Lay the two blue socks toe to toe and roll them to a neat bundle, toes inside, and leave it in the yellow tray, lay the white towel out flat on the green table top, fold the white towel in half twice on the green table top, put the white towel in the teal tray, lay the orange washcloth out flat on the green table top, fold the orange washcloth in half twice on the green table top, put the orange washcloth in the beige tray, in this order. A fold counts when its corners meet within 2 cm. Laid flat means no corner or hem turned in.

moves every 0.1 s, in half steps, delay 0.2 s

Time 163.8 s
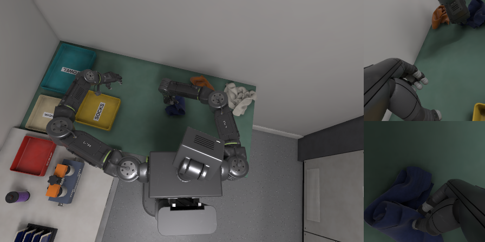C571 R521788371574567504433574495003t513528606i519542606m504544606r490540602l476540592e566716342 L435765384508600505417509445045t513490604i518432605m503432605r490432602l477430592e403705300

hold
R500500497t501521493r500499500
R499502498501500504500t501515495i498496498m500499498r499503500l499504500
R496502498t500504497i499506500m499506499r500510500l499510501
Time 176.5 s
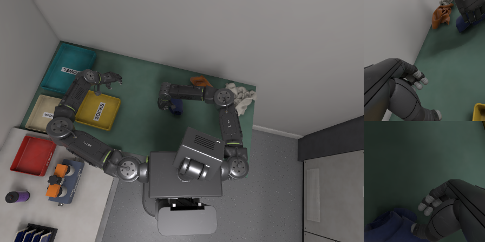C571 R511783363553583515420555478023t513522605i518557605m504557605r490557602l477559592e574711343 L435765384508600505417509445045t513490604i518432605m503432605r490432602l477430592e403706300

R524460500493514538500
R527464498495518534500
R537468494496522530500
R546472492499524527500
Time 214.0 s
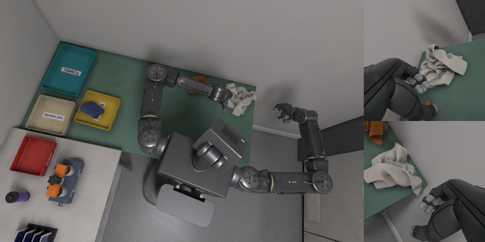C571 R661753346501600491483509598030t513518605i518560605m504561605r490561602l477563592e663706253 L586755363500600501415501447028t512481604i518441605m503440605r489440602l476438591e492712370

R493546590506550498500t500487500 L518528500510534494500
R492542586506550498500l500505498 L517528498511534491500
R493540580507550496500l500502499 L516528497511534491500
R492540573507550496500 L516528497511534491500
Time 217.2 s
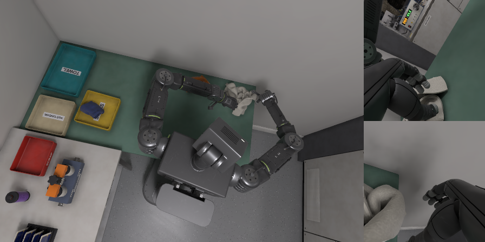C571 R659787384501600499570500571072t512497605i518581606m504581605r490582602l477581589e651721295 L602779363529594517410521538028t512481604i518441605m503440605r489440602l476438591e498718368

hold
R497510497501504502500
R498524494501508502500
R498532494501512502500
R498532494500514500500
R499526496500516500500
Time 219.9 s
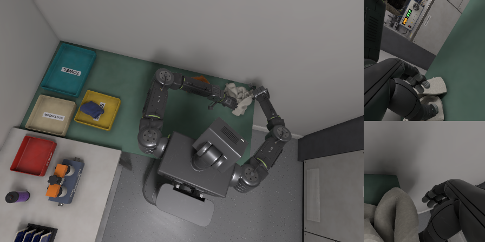C571 R658794390499600500588501548061t513502605i518575606m504574605r490575602l477571592e641727305 L602779363529594517410521538028t512481604i518441605m503440605r489440602l476438591e498718368

Rt500503500i500496500m500495500r500495500l500496500
Rt500503500i500496500m500495500r500495500l500495500
Rt500503500i500496500m500495500r500495500
Rt500503500i500496500m500495500r500495500l500496500
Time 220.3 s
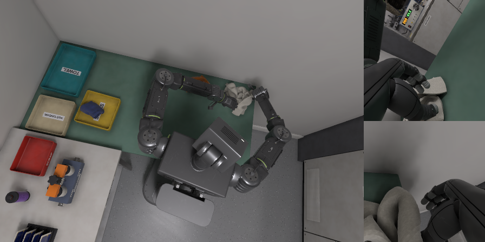C571 R657795389499600500588501548051t513505605i518570606m504568605r490569602l477567592e641727305 L602779364529594517410521538028t512481604i518441605m503440605r489440602l476438591e498718368

Rt500504500i500495500m500495500r500495500l500495500
Rt500504500i500495500m500495500r500495500l500495500
Rt500504500i500494500m500495500r500495500l500495500
Rt500505500i500494500m500495500r500495500l500495500
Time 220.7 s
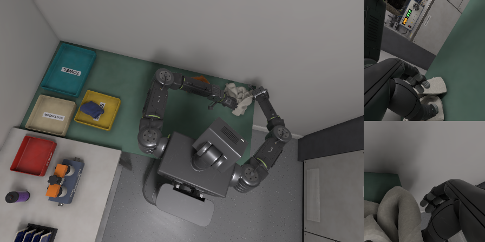C571 R657795389499600500588501548042t513509605i518565606m504562605r490563602l477562592e641727305 L602779363529594517410521538028t512481604i518441605m503440605r489440602l476438591e498718368

Rt500506500i500494500m500495500r500495500l500495500
Rt500506500i500494500m500495500r500495500l500495500
Rt500506500i500494500m500495500r500495500l500495500
Rt500506500i500494500m500495500r500495500l500495500
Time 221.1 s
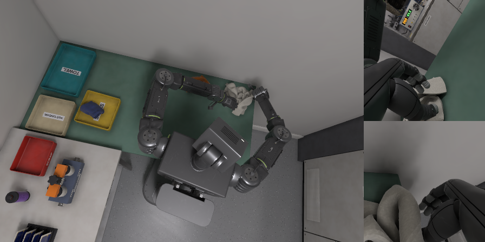C571 R657795389499600500588501548030t513514605i518558606m504556605r490556602l477555592e641727305 L602779363529594517410521538028t512481604i518441605m503440605r489440602l476438591e498718368

Rt500507500i500494500m500495500r500495500l500495500
Rt500507500i500494500m500495500r500495500l500495500
Rt500507500i500493500m500495500r500495500l500495500
Rt500507500i500493500m500495500r500494500l500495500
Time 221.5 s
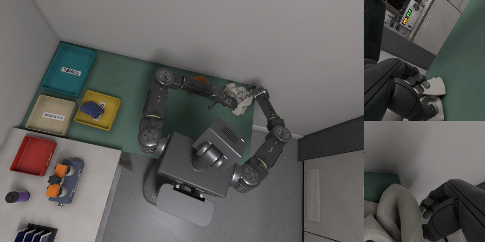C571 R657795389499600500588501548016t513522605i518551606m504550605r490550602l477549592e641727305 L602779363529594517410521538028t512481604i518441605m503440605r489440602l476438591e498718368

Rt500507500i500493499m500495500r500494500l500495500
Rt500507500i500493498m500495500r500494500l500495500
Rt500507499m500494499r500495500
Rt500507500
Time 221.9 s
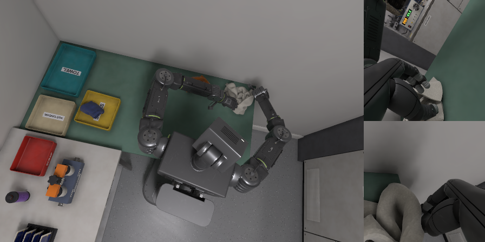C571 R657795389499600500588501548001t513530605i518543606m504543606r490544603l477543592e641727305 L602779363529594517410521538028t512481604i518441605m503440605r489440602l476438591e498718368

Rt500508499m500497500
Rt500509498m500499499
Rt501516495i499492497m500496498
Rt502524490i498487494m501493496
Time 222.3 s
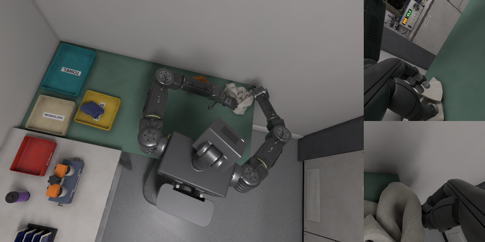C571 R657795389499600500588501548000t512533606i518541605m504539606r490539603l477540592e641727305 L602779363529594517410521538028t512481604i518441605m503440605r489440602l476438591e498718368

Rt503527488i497485493m501492496
hold
hold
hold
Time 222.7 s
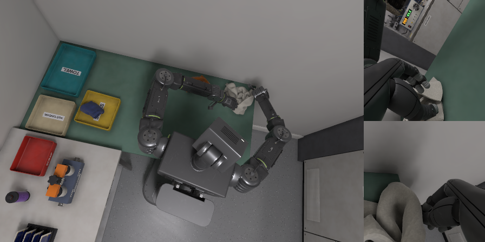C571 R657795389499600500588501548000t513537605i519541605m506539606r490539603l477540592e641727305 L602779363529594517410521538028t512481604i518441605m503440605r489440602l476438591e498718368

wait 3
R502496490510502505500t502519491i497490495m498496497r499503500l499503501e514494488
R505494485521502509500t500500498i499504500m498507500r499513502l497513502
R509494477529504515500t500479500i500521501m499523501r498528502l498523501
R511494472533504517500t500475500i500522500m500527500r499525499l500523499
R511492472533504517500t500476500i499519500m499520499r501516498
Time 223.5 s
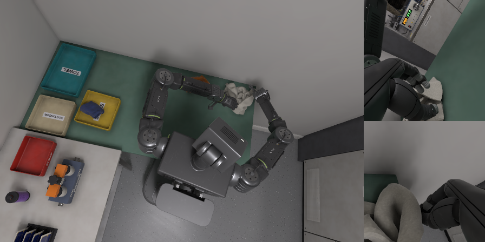C571 R658794388497600506588500547000t512537604i518544606m504543606r489546604l475547594e643726303 L602779364529594517410521538028t512481604i518441605m503440605r489440602l476438591e498718368

R509492474533504517500i499511499m499510498r502507498l501509499
R510492475534504518500m499503499l502506499
R510494475534504518500
R510494475536504517500
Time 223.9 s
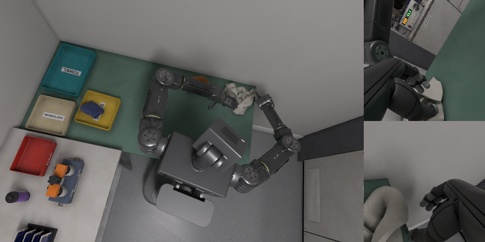C571 R659794385488596524589500545043t513512604i518566605m504567605r489568602l475568592e650727293 L602779363529594517410521538028t512481604i518441605m503440605r489440602l476438591e498718368

R510496475536504517500
R509496474534504515500
R508496475533504517500
R509496477533504517500
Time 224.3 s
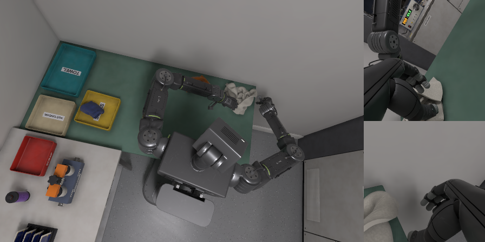C571 R661793382480588543590499543045t513510604i518568605m503568605r490569602l477571592e654729283 L602779363529594517410521538028t512481604i518441605m503440605r489440602l476438591e498718368

R510496478533504517500
R507496484523502512500
R504498489514502507500
hold
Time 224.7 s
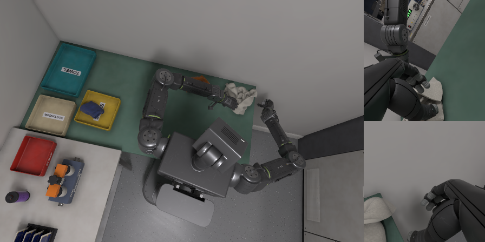C571 R662792379474577558591500541045t513510604i518568605m503568605r490569602l477571592e656731274 L602779363529594517410521538028t512481604i518441605m503440605r489440602l476438591e498718368

hold
hold
hold
R494498505503500495500t500504500i500497500m500498500r500497500l500497500
R489498512506498489500i500498500m500500501r500495500l500495500
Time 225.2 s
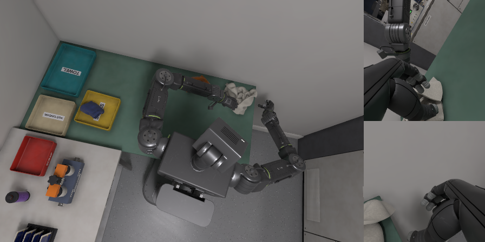C571 R663792379473574561592500540045t513510604i518568605m503568605r490569602l477571592e657732272 L602779363529594517410521538028t512481604i518441605m503440605r489440602l476438591e498718368

R485498516510498484500t501511499i500495500m500498500
R485498516511498482500t500501500i500499500m500499500
R486496517511500482500t500508499i500495499m500497499e488520513
R486496517511500482500t499497500i500499500m500498500
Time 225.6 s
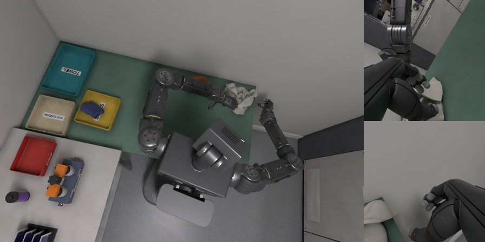C571 R662792381477574563591494541036t513517604i518564605m503566605r490564602l477566592e656734272 L602779363529594517410521538028t512481604i518441605m503440605r489440602l476438591e498718368

R484494519513500481500
R486496517511498482500
R489496512508498488500i500501500
hold
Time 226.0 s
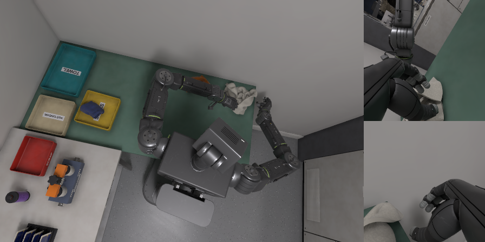C571 R660792384484572568590482540035t512516604i518563605m503564605r490564602l477566592e654737274 L602779363529594517410521538028t512481604i518441605m503440605r489440602l476438591e498718368

hold
hold
hold
R492504507501504502500
R488508513504508505500
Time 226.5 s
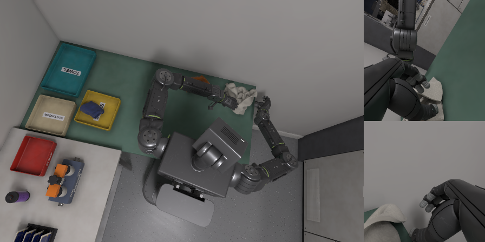C571 R659791385486571569589478541036t512515604i518564605m503564605r490564602l477566592e653739275 L602779363529594517410521538028t512481604i518441605m503440605r489440602l476438591e498718368

R484510519505510506500
R484510519504510507500
R490508519504510507500
R494506521
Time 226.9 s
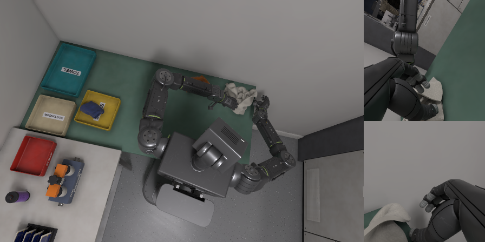C571 R658793387487569571591479537036t512515604i518564605m503564605r490564602l477566592e651741277 L602779363529594517410521538028t512481604i518441605m503440605r489440602l476438591e498718368

R498504523503506503500
R498502525501506502500
R498500525501506502500
R500498524501506502500
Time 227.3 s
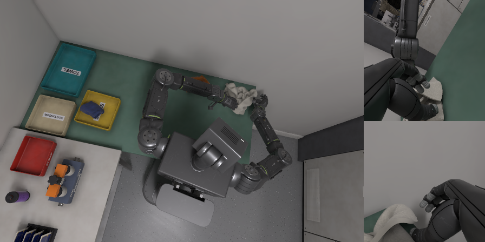C571 R658794391488568573593481533036t512515604i518564605m503564605r490564602l477566592e649743280 L602779363529594517410521538028t512481604i518441605m503440605r489440602l476438591e499718368

R499498517
hold
hold
R497496500
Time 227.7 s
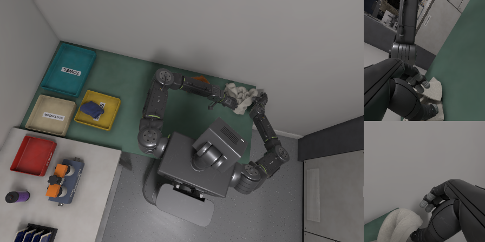C571 R658794395489567573594482530036t512515604i518564605m503564605r490564602l477566592e646745284 L602779363529594517410521538028t512481604i518441605m503440605r489440602l476438591e499718368

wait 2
R498498501t500502500i500498500m500498500r500497500l500497500
R498500504t500504500i500496500m500495500r500495500l500495500
R500500506i500496500r500495500l500495500
R500500506t500504500i500496500m500495500r500495500l500495500
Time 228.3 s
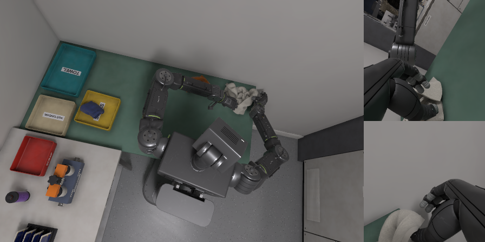C571 R658794395489567573594482530035t512516604i518563605m504563605r490562602l477564592e646745285 L602779363529594517410521538028t512481604i518441605m503440605r489440602l476438591e498718368

Rt500503500i500496500m500495500r500495500l500495500
Rt500503500i500496500m500495500r500495500l500495500
Rt500503500i500496500m500495500r500495500l500495500
Rt500503500i500496500m500495500r500495500l500495500
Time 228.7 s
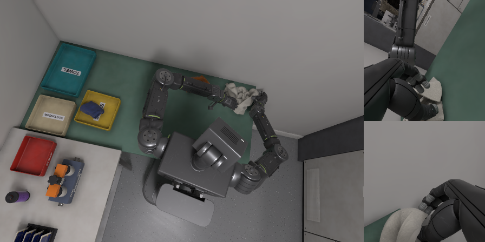C571 R658795396489567573594482530024t512520604i518558605m504556605r490556602l477558592e645745286 L602779363529594517410521538028t512481604i518441605m503440605r489440602l476438591e498718368

Rt500503500i500496500m500495500r500495500l500495500
Rt500504500i500496500m500495500r500494500l500495500
Ri500496500m500495500r500494500l500495500
Rt500504500i500496500m500495500r500494500l500495500
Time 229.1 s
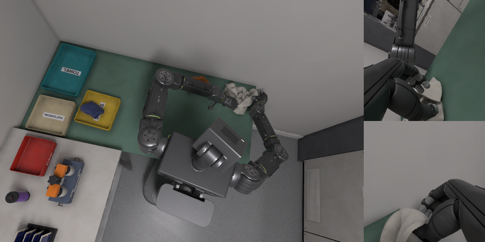C571 R658795396489567573594482530016t512523604i518553605m504550605r490550602l477551592e645745286 L602779363529594517410521538028t512481604i518441605m503440605r489440602l476438591e498718368

Rt500504500i500495500m500495500r500494500l500495500
Rt500504500i500495500m500495500r500494500l500495500
Rt500504500i500495500m500495500r500495499l500495500
Rt500504500i500495500m500495500l500495500
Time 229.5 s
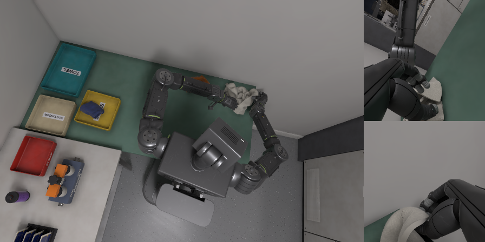C571 R658795396489567573594482530006t513528604i518547605m504544605r490542603l477545592e645745286 L602779363529594517410521538028t512481604i518441605m503440605r489440602l476438591e498718368

Rt500505500i500494499m500495499
Rt500506500i500493498m500496499
Rt500504499i500497499m500498499
Rt502515495i499492497m501494497
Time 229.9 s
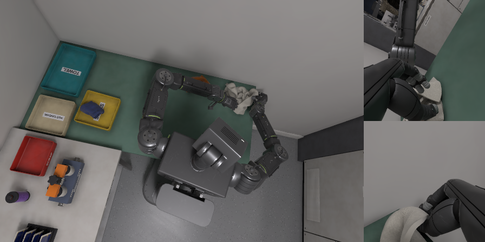C571 R658794396489567573594482530002t512528605i518544606m503541607r490539602l476540592e645745286 L602779363529594517410521538028t512481604i518441605m503440605r489440602l476438591e498718368

Rt503525490i498486494m501490495
Rt504531486i498483492m501489494
R500490497499496498500
R506476492495488497500e520472496
R512464490492480497500
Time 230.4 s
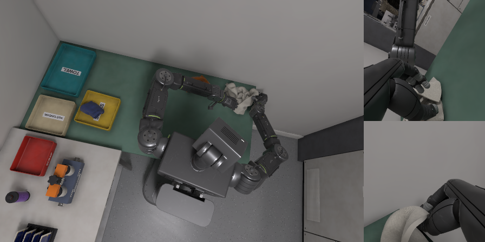C571 R658794396489567573594482530000t511529605i517543606m502541607r490539602l477540592e645745286 L602779363529594517410521538028t512481604i518441605m503440605r489440602l476438591e498718368

R514458485489474496500
R517458483486470493500
R516460481485464489500
R514462480483460486500
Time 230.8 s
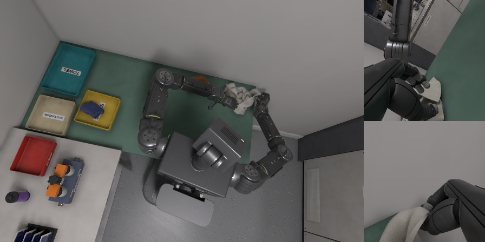C571 R659791395484570570590482539000t512530605i517543606m504541607r490538602l477540592e649740284 L602779363529594517410521538028t512481604i518441605m503440605r489440602l476438591e498718368

R513464478481458484500
R510466475481458484500
R509468474482458482500
R509470471482458482500
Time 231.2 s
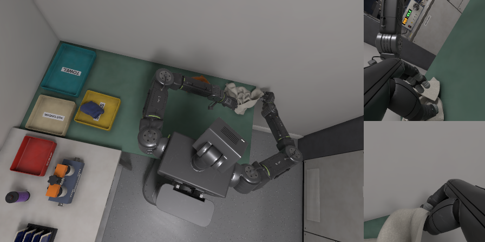C571 R662785392476577559579480558000t512530605i517543606m504541607r490538602l477540592e655730281 L602779363529594517410521538028t512481604i518441605m503440605r489440602l476438591e498718368

R508472469482456482500
R508476467480456483500
R514474464482458482500e483368551
R518474466486468483500
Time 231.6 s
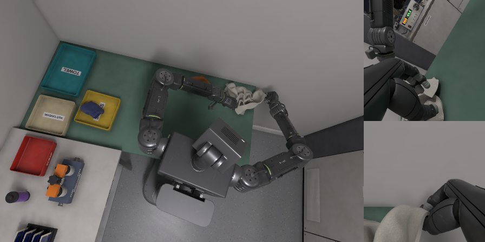C571 R663781387471585544561481577000t512530605i517543606m504541607r490538602l477540592e658717282 L602779363529594517410521538028t512481604i518441605m503440605r489440602l476438591e498718368

R514482470488480489500
hold
hold
hold
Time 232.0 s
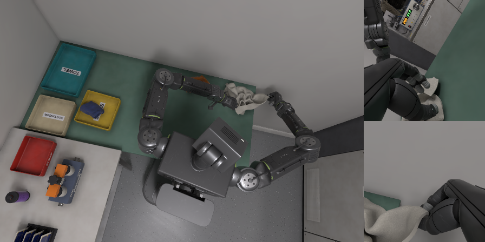C571 R665778382472590532544482588000t513530605i517543606m504541607r490538602l477540592e656700287 L602779364529594517410521538028t512481604i518441605m503440605r489440602l476438591e498718368

hold
R497498500
hold
hold
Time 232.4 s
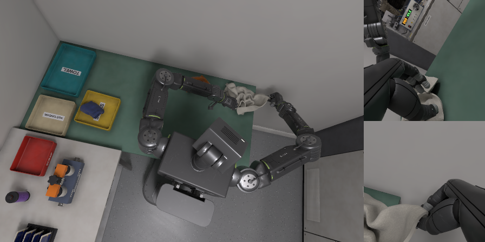C571 R665778381472591530542484589000t513530605i517543606m504541607r490538602l477540592e656698288 L602779363529594517410521538028t512481604i518441605m503440605r489440602l476438591e498718368

hold
hold
hold
hold
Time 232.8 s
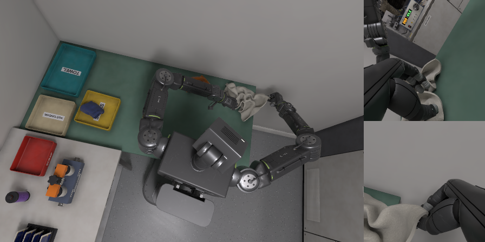C571 R665778381472591530542484589000t513530605i517543606m504541607r490538602l477540592e656698288 L602779363529594517410521538028t512481604i518441605m503440605r489440602l476438591e498718368

hold
hold
hold
L531500478504506502500
L565502460508514506500
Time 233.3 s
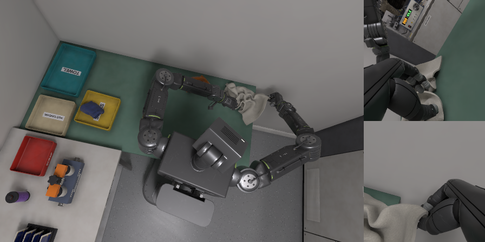C571 R665778381472591530542484589000t513530605i517543606m504541607r490538602l477540592e656698288 L602779363529594517410521538028t512481604i518441605m503440605r489440602l476438591e498718368

L591506443509518508500
L598508439511520509500
L594510443512520508500
L586512447512522508500
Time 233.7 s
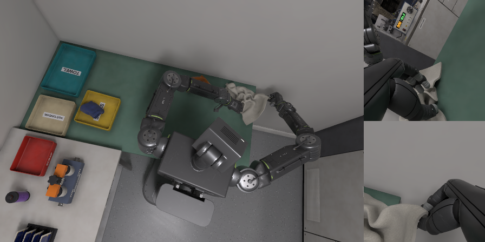C571 R665778381472591530542484589000t513530605i517543606m504541607r490538602l477540592e656698288 L612780358527595518412516545028t512481604i518441605m503440605r489440602l476438591e507718367

L577514455512522508500e591534446
L573516459512520508500e584544441
L564526464512518508500e576554435
L559534468511514506500e569556430
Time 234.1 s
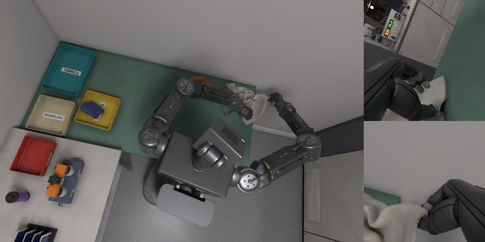C571 R665778381472591530542484589000t513530605i517543606m504541607r490538602l477540592e656698288 L626782350524595521418509556028t512481604i518441605m503440605r489440602l476438591e524722359

L547540472510512505500
L536542477508508503500
L523540483507506502500
L511536491
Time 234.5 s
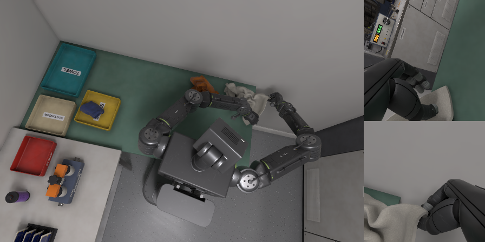C571 R665778381472591530542484589000t513530605i517543606m504541607r490538602l477540592e656698288 L635788345522594524422502563028t512481604i518441605m503440605r489440602l476438591e535730349

L503530497
L499524498
L499514498
hold
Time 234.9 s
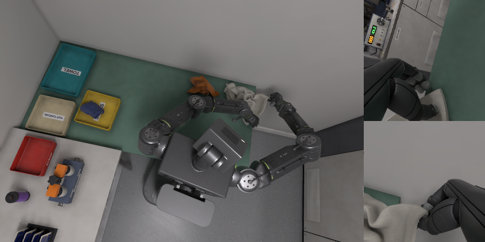C571 R665778381472591530542484589000t513530605i517543606m504541607r490538602l477540592e656698288 L638793344522594526423500564028t512481604i518441605m503440605r489440602l476438591e540733343

hold
hold
hold
Lt501495500i500504500m500505500r500505500l500506500
hold
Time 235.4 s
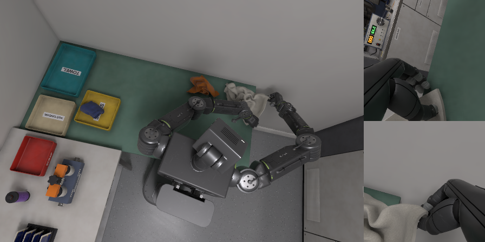C571 R665778381472591530542484589000t513530605i517543606m504541607r490538602l477540592e656698288 L638795344523594526423500564028t512481604i518441605m503440605r489440602l476438591e540734342

Lt501495500m500505500r500505500l501506500
Lt500495500i500504500m500505500r500505500l501505500
Li500504500m500505500r500505500l500505500
Lt501496500i500504500m500505500r500505500l500504500
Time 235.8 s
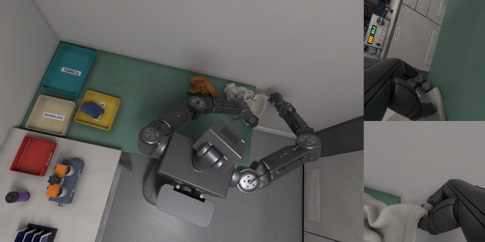C571 R665778381472591530542484589000t513530605i517543606m504541607r490538602l477540592e656698288 L638794344523594526423500564020t512477604i517444605m503445605r489445602l477445592e540734342

L496504501t501495500i500505500m500505500r500505500l500504500
Lt501495500i500505500m500505500r500505500l500505500
Lt501495500i500506500m500505500r501505500
L494504502t501494500i500507500m500505500r501505500l500505500
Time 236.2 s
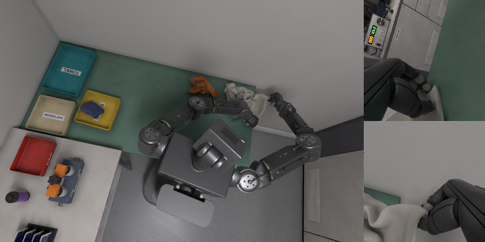C571 R665778381472591530542484589000t513530605i517543606m504541607r490538602l477540592e656698288 L638794344523594526424501564012t512473605i517446606m503452605r489451602l477450592e540734342

L494506502t501493500i500508499m500505500r500505500l500505500
Lt501493500i500510499m500505500r500505500l500505500
Lt500492499i501511498m500505500r500505500l500505500
Lt501491499i501512497r500504500
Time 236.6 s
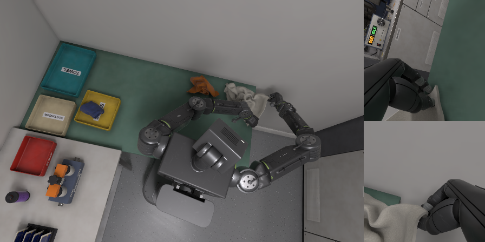C571 R665778381472591530542484589000t513530605i517543606m504541607r490538602l477540592e656698288 L638794344523594526424501564003t512469605i517448607m503458606r489457602l476456592e540734342

Lt501489497i500511497m500502499
Lt503480492i498514495m501505497
Lt505469486i497518492m502510495
Lt505469484i498519491m502511494
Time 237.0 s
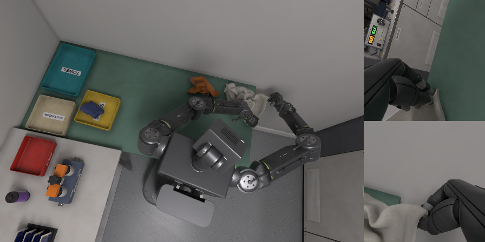C571 R665778381472591530542484589000t513530605i517543606m504541607r490538602l477540592e656698288 L638794344523594526423501564000t512463605i518456606m503459606r489462602l476460592e540734342

Lt505472485
Lm502507496
hold
hold
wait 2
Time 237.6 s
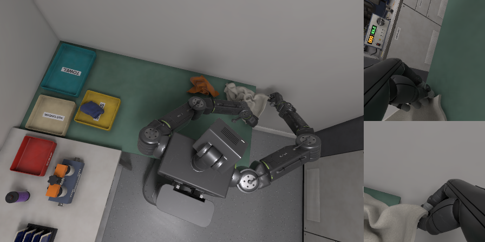C571 R665778381472591530542484589000t513530605i517543606m504541607r490538602l477540592e656698288 L638795344523594526423501564000t511455603i518460605m503463605r489462602l476460592e540735342

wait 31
L493496501
L494488502497498500500t504484491i498511495m501503497r500497500l499497501
L494482502t502504499i500497499m500491500r500490501l499489501
L497480503494498500500t501518502i499485501m499483501r500483501l499483501
L494484508493496501500t500523503i498482501m500484501r500484500l500483500
L490490516492494499500t500526505m500488501r500489499l501490499
